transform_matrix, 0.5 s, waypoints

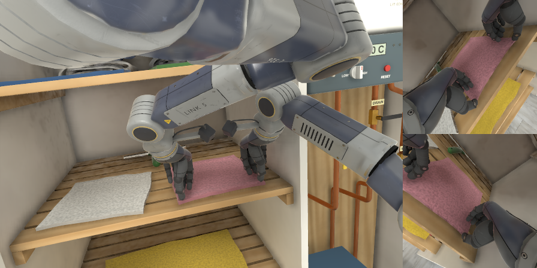R 523 -53 971, 5 -9 -99, 99 10 4, 30, tips 15 24 124, 21 70 125, 4 69 125, -12 70 122, -28 72 109. L 509 140 970, 4 1 -100, -92 40 -4, 30, tips 14 -24 124, 21 -69 125, 4 -69 125, -12 -70 122, -28 -71 109. Camera -63 186 1249, 95 -17 -25, -21 -97 -11
right matrix: -0.099 0.994 0.047 0.523 0.990 0.103 -0.093 -0.053 -0.097 0.037 -0.995 0.971; gripper: 0.030; thumb: 0.015 0.024 0.124; index: 0.021 0.070 0.125; middle: 0.004 0.069 0.125; ring: -0.012 0.070 0.122; little: -0.028 0.072 0.109
left matrix: -0.395 -0.918 0.045 0.509 -0.918 0.396 0.011 0.140 -0.028 -0.037 -0.999 0.970; gripper: 0.030; thumb: 0.014 -0.024 0.124; index: 0.021 -0.069 0.125; middle: 0.004 -0.069 0.125; ring: -0.012 -0.070 0.122; little: -0.028 -0.071 0.109

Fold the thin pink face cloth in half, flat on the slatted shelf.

right matrix: -0.095 0.994 0.049 0.526 0.991 0.099 -0.093 -0.054 -0.097 0.040 -0.994 0.951
left matrix: -0.394 -0.918 0.047 0.512 -0.919 0.394 0.012 0.140 -0.030 -0.039 -0.999 0.951; thumb: 0.015 -0.024 0.124; ring: -0.012 -0.069 0.122; little: -0.027 -0.072 0.109
